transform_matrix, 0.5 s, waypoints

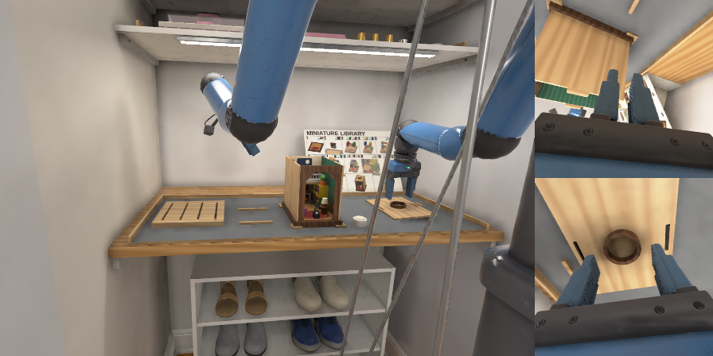R 581 -282 65, 14 -7 -99, 3 100 -7, 66. L 601 230 216, 14 -53 -84, 97 25 0, 17. Base. Camera -286 322 328, 96 -15 -22, -15 -99 2
right matrix: -0.990 0.028 0.137 0.581 0.018 0.997 -0.072 -0.282 -0.139 -0.068 -0.988 0.065; gripper: 0.066
left matrix: -0.211 0.967 0.140 0.601 0.811 0.253 -0.528 0.230 -0.546 0.002 -0.838 0.216; gripper: 0.017
base: 0.000 0.000 0.000

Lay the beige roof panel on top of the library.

right matrix: -0.990 0.028 0.138 0.586 0.018 0.997 -0.072 -0.285 -0.140 -0.068 -0.988 0.047; gripper: 0.063
left matrix: -0.212 0.967 0.141 0.601 0.811 0.254 -0.527 0.230 -0.546 0.003 -0.838 0.216; gripper: 0.018
